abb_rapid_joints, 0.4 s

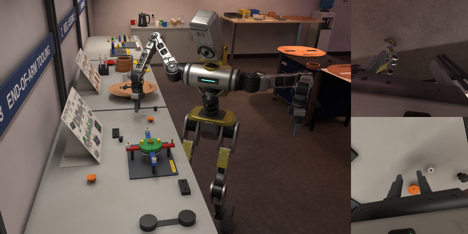R joints 55 144 -97 141 -93 51 76, 81 -447 80, 1 0 -100, -98 -17 -1, 36. L joints 87 121 -77 128 -82 98 -74, 199 470 187, 0 0 -100, 99 15 0, 110. Torso joints 389. Base. Camera 1658 371 877, -85 -30 -43, -35 94 2
T_ROB_R: MoveAbsJ [55.5,144.3,-97.2,140.9,-93.2,50.6,75.8], vmax, fine, tool0;
T_ROB_R: g_MoveTo 35.8;
T_ROB_L: MoveAbsJ [87.3,121.1,-76.6,127.9,-82.1,97.8,-74.1], vmax, fine, tool0;
T_ROB_L: g_MoveTo 110.0;
Set_torso [388.7];
Set_base [0.0,0.0,0.0];

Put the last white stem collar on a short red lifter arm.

T_ROB_R: MoveAbsJ [34.5,146.8,-102.2,142.1,-92.6,27.2,70.6], vmax, fine, tool0;
T_ROB_L: MoveAbsJ [87.4,121.2,-76.6,128.0,-82.1,97.8,-74.1], vmax, fine, tool0;
Set_base [0.1,0.0,0.0];
